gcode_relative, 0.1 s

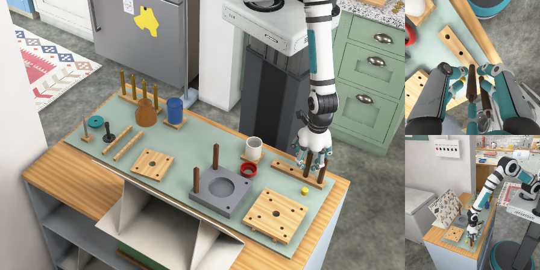R 330 467 99, 0 0 -100, -24 97 0, 38, tips 0 -27 146, 26 -9 147, 16 21 147, -16 22 147, -26 -8 146. Base. Camera 1360 1018 1333, -50 -50 -71, -72 69 2

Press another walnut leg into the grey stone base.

G91 G1 X0.0 Y0.0 Z0.0 A0.0 B0.0 C0.0 S28.8
M100 (thumb) 0.0 1.7 0.0
M100 (index) -1.6 1.2 0.0
M100 (middle) -0.9 -1.2 0.0
M100 (ring) 0.9 -1.3 0.0
M100 (little) 1.2 0.3 0.0
